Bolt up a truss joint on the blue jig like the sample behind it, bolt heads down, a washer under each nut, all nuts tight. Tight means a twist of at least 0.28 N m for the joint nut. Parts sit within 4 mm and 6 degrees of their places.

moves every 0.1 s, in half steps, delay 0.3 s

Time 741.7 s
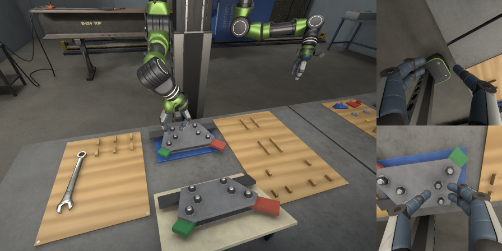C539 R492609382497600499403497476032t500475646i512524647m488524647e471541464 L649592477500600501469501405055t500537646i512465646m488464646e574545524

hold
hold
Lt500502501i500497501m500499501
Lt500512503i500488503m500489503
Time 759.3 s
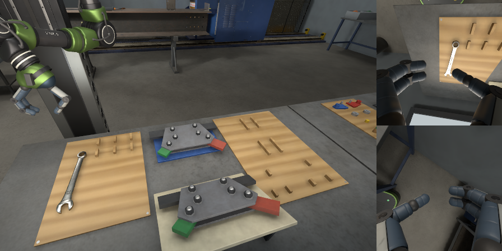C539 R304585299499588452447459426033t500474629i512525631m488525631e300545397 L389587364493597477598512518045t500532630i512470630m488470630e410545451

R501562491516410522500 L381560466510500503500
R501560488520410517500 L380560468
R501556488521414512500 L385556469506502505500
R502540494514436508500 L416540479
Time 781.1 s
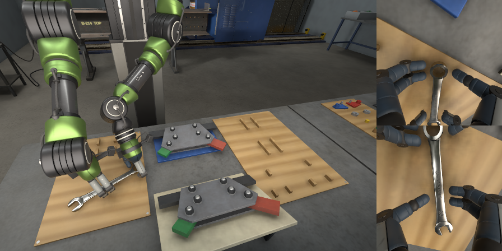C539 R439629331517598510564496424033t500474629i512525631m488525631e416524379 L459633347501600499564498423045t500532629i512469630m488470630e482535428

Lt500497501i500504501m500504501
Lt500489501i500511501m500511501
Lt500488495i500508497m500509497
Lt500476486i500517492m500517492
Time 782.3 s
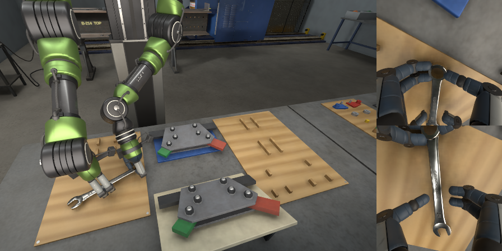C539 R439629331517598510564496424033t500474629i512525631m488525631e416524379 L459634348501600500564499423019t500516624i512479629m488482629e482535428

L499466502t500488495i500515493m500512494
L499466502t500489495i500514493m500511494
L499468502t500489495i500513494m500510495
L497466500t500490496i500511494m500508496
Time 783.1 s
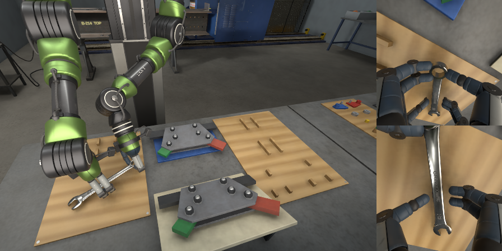C539 R439629331517598510564496424033t500474629i512525631m488525631e416524379 L458625347501600500564499423020t500518627i512480629m488483629e484537432

Lm500504497
Lt500495498i500507497m500504498
Lm500503498
Rt500504500i500496500m500495500 L500498503t500492497i500509497m500506498
R500494507t500510500i500490500
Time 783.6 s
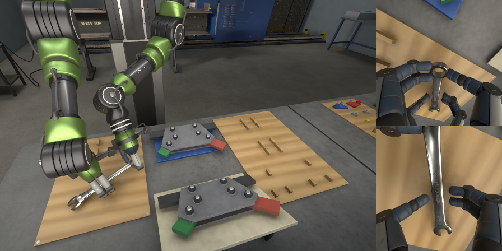C539 R439629331517598510564496424033t500474629i512525631m488525631e416524379 L458623347501600500564499423020t500519627i512480629m488483629e484537432

R499492509501500498500t500505500i500495500m500495500
Rt500505500i500495500m500495500 Lt500493498i500508497m500505498
Rt500504500i500496500m500495500 Lt500494498i500507497m500504498
R501498506t500504498i500497499m500498499 Lt500495498m500503498
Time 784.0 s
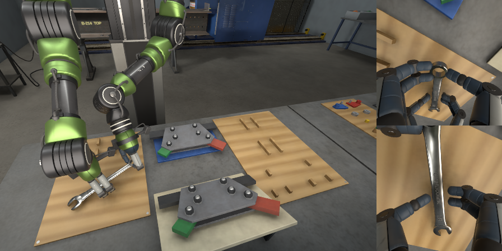C539 R438629331517598510564496424022t500480630i512519631m488521631e416525380 L458623347501600500564499423020t500519628i512480630m488483630e484537433

Rt500512492i500491495m500492495 Lt500496498i500505498
Rt500519486i500485491m500486492 Lt500497499m500502499
Rt500517488m500487493 Lm500501499
Rt500515490i500485492 Lt500497499
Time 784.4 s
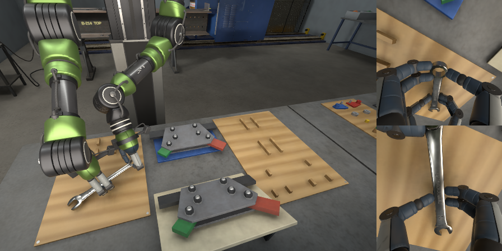C539 R438629331518598510564496424016t500483629i512517631m488517631e416526380 L458623347501600500564499423021t500519628i512480630m488483630e484537433

Rt500511493i500489495m500491496 Lm500501500
Rt500510495i500490497m500493498 Lt500499500i500504499m500500501
Rt500509495i500492497m500494498 Lt500500501i500503499m500499501
R501498506t500508496i500493498m500495499
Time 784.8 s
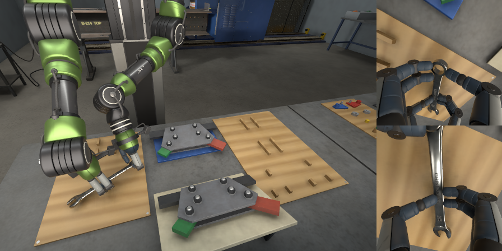C539 R438629331518598510564496424008t500488626i512514629m488513628e416526380 L458623347501600500564499423019t500519628i512481630m488484629e484537433

Rt500506496i500495498m500497499 Li500502500
Rt500505497i500497499m500499500 Lt500502501i500498501m500497501
Rt500503498i500498499m500500501 Li500498501
Rt500502499i500499500m500501501
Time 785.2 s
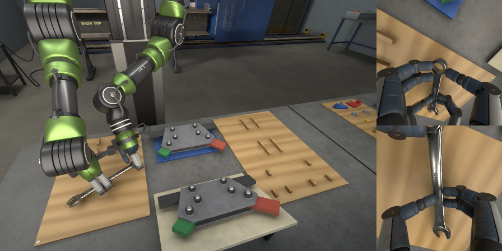C539 R438629331518598510564496424008t500487627i512513629m488513628e416526380 L458623347501600500564499423019t500519629i512483630m488484630e484537433

Rt500501499i500499500m500501501
hold
Rt500501500
R502484501t500499501i500501500 L504504505t500508500i500491500m500492500
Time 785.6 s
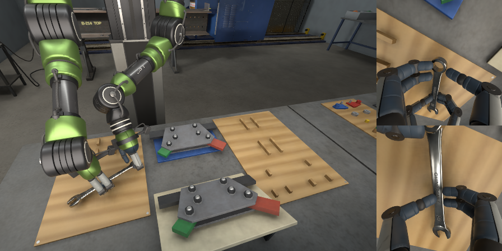C539 R439629332518598510564496424010t500487627i512514630m488514630e416526381 L458623347501600500564499423022t500520630i512481630m488481630e484537433

R501466498t500497502 L507512507500498500500t500511500i500488500m500489500
R501458498t500489502i500510501m500509501 L509516509
R500466500t500488501i500511500m500510500 Li500495500
Rt500491501m500508500
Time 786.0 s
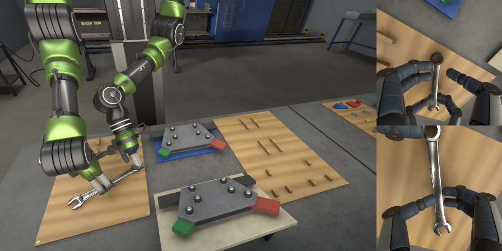C539 R439628331518598510564496424009t500488627i512513630m488514630e415526381 L458623347501600500564499423026t500522630i512479631m488479631e484537433

Ri500504500m500504500 Lm500499500
hold
Rt500499500
hold
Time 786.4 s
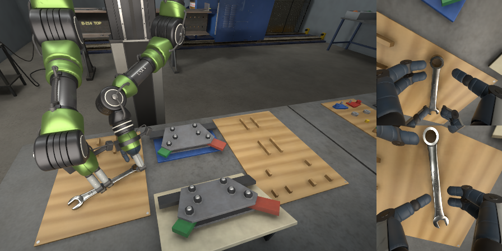C539 R439623331518598510564496424031t500476629i512524630m488523630e414529385 L459625348501600500565499424044t500531630i512470631m488470631e484537433

hold
hold
L502498504
hold
hold
L500498503
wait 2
R497512508499498502500 L499514509497500500500
R493524513499496502500 L498532513
R493530513 L498542513
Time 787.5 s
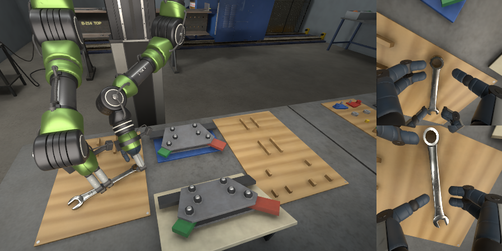C539 R439623331518598510564496424032t500474629i512524631m488524630e414529385 L459625348501600500565499424044t500531630i512470631m488470631e484537433

R496526509499496502500 L497542508500502500500
R499520504 L499532504
R500512503 L499524502
R502506501
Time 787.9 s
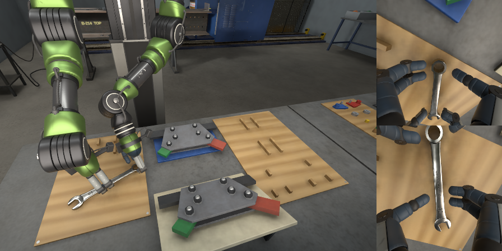C539 R438627332517598510566496425032t500474629i512524631m488524630e414529384 L458630349501600499565499424044t500531630i512470631m488470631e484537433

hold
hold
R500498503 L502506504500500500500
Lt500501500
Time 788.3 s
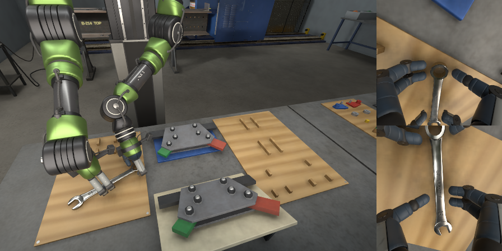C539 R438629332517598510566496425032t500474629i512524631m488524630e415526381 L458633349501600499564498423044t500531629i512470630m488470630e482536430

hold
Lt500496501i500504501m500504501
Lt500489501i500511501m500511501
Lt500488495i500509497m500509497
Lt500477486i500518492m500518492
Lt500472478i500523487m500523487
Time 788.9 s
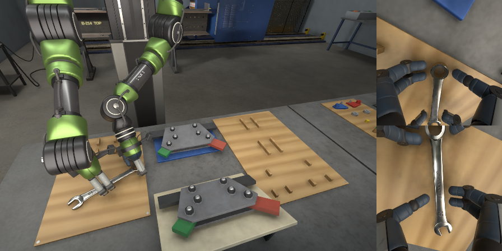C539 R438629332517598510566496425032t500474629i512524631m488524630e416526381 L458633349501600499564498423043t500531629i512471630m488471630e482536430

Lt500478485i500520491m500520491
L500498503t500482490i500522490m500521490
L500494503t500486494i500522489
L500490503t500487495i500520489m500520489
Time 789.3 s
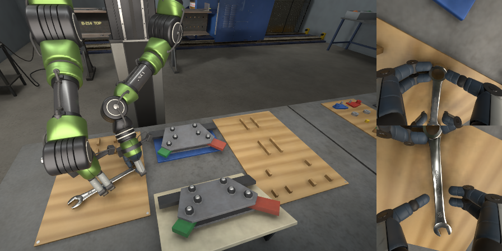C539 R438629332517598510566496425032t500474629i512524631m488524630e415527382 L458634349501600499564499423019t500516622i512479628m488480628e482536430

L502484501t500488496i500518490m500518490
L500476500t500488496i500516491m500516491
L499472502t500489496i500515492m500514492
L499468502t500490496i500513493m500513493
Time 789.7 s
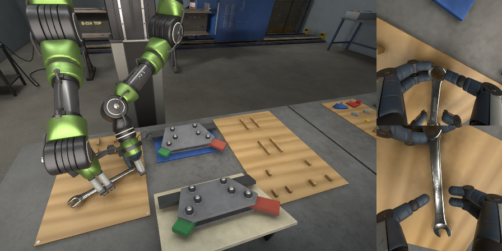C539 R438629332517598510566496425032t500474629i512524631m488524630e415527382 L458634349501600499564499423019t500516623i512480630m488480630e482536430

L497466500t500491497i500511494m500511494
L498466499t500493497i500510494m500510494
L497466498t500493498i500509495m500509495
L497468498t500494498i500508496m500508495
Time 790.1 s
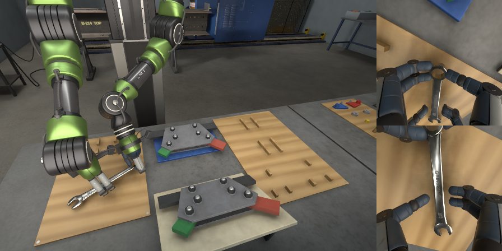C539 R438629332517598510566496425032t500474629i512524631m488524630e415527382 L458629349501600499564499423020t500518626i512480630m488481630e484537433

L498476499
Lt500494497i500507497m500506496
L499492502i500506497
Lt500495498m500505497
